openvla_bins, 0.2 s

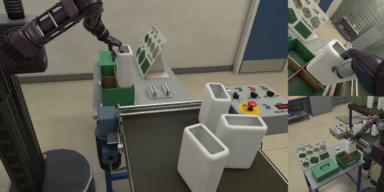R -142 -205 1110, 4 85 53, 96 -18 22, 0, tips 14 38 102, 19 48 105, 3 48 105, -11 47 103, -23 49 91. Base. Camera 621, 3 -84 -54

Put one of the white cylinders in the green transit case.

128 131 130 128 128 128 0 128 128 128 128 127 127 128 128 128 128 128 128 128 128 128 128 128 128
